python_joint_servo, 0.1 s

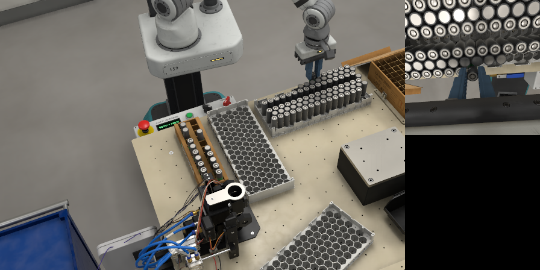R joints -44 28 105 0 47 36, 433 361 87, 0 0 -100, 14 -99 0, 17. Torso joints 430. Camera 1484 -107 1144, -65 6 -76, 21 97 -9
arm.servo_j([-0.768, 0.493, 1.828, 0.004, 0.820, 0.625])
arm.gripper.move(0.017)
torso.move(0.430)

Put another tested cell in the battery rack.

arm.servo_j([-0.770, 0.496, 1.830, 0.004, 0.814, 0.627])
arm.gripper.move(0.012)
